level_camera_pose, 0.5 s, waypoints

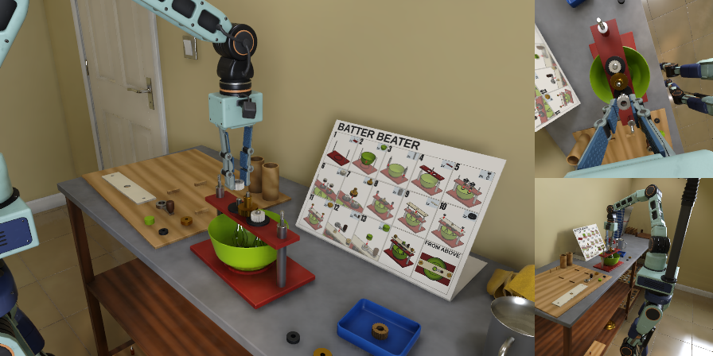R -65 354 841, -1 100 0, -80 -1 -60, 26. Base. Camera 559, 0 39 92, 100 0 0
R484589460499600500420499440026 B500500500

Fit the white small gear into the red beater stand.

R484597460499600500420500440000
